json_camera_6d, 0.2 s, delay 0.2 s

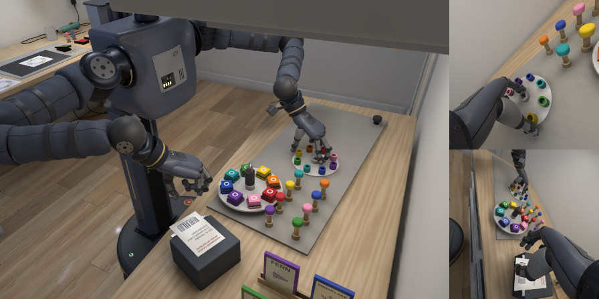R -87 100 812, 4 82 57, 94 -22 25, 40, tips 15 19 124, 24 74 125, 6 74 125, -10 40 66, -21 39 60. L 264 14 1088, 4 82 57, -78 -33 53, 87, tips 15 4 125, 23 -96 127, 6 -99 126, -10 -40 65, -21 -39 59. Base. Camera 1479, -4 -82 -58
{"right": {"position": [-0.087, 0.100, 0.812], "rotation": [-0.330, -0.531, 0.780, 0.943, -0.222, 0.248], "gripper": 0.040, "thumb": [0.015, 0.019, 0.124], "index": [0.024, 0.074, 0.125], "middle": [0.006, 0.074, 0.125], "ring": [-0.010, 0.040, 0.066], "little": [-0.021, 0.039, 0.060]}, "left": {"position": [0.264, 0.014, 1.088], "rotation": [-0.625, 0.470, -0.623, -0.779, -0.334, 0.530], "gripper": 0.087, "thumb": [0.015, 0.004, 0.125], "index": [0.023, -0.096, 0.127], "middle": [0.006, -0.099, 0.126], "ring": [-0.010, -0.040, 0.065], "little": [-0.021, -0.039, 0.059]}, "base": [0.000, 0.000, 0.000]}

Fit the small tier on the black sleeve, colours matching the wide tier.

{"right": {"position": [-0.087, 0.100, 0.812], "rotation": [-0.330, -0.532, 0.780, 0.943, -0.221, 0.248], "gripper": 0.040, "thumb": [0.015, 0.019, 0.124], "index": [0.024, 0.074, 0.125], "middle": [0.006, 0.074, 0.125], "ring": [-0.010, 0.040, 0.066], "little": [-0.021, 0.039, 0.060]}, "left": {"position": [0.264, 0.016, 1.089], "rotation": [-0.624, 0.471, -0.624, -0.780, -0.333, 0.530], "gripper": 0.095, "thumb": [0.015, 0.008, 0.125], "index": [0.024, -0.102, 0.126], "middle": [0.006, -0.101, 0.126], "ring": [-0.010, -0.040, 0.066], "little": [-0.021, -0.039, 0.060]}, "base": [0.000, 0.000, 0.000]}
